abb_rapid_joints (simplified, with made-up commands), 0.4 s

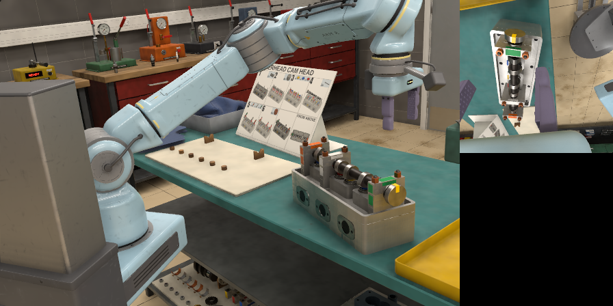R joints 41 63 -92 77 22 121 135, 178 -557 290, 0 0 -100, -90 45 0, 72. Torso joints 503. Base. Camera -688 -627 535, 87 39 -32, 38 -92 -9
MoveAbsJ [40.6,62.8,-92.3,77.1,22.4,121.1,134.8], v10, fine, tool0;
g_MoveTo 72.0;
Set_torso [502.6];
Set_base [0.0,0.0,0.0];

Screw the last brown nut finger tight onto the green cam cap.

Stop;
